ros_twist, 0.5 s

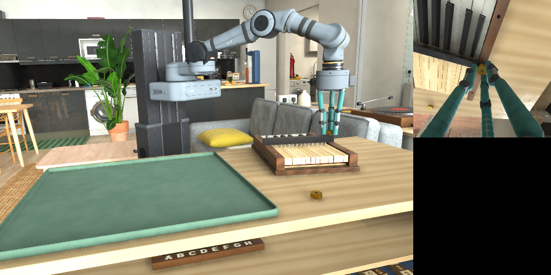R 705 106 93, 0 0 -100, -33 95 0, 26. Base. Camera 1149 -894 303, -71 68 -21, 70 72 -4

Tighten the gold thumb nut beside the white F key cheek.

twist: {linear: {x: -0.001, y: -0.001, z: 0.000}, angular: {x: 0.00, y: -0.01, z: -1.87}}
gripper: {position: 0.020}
cmd_vel: {linear: {x: 0.000, y: 0.000}, angular: {z: 0.000}}
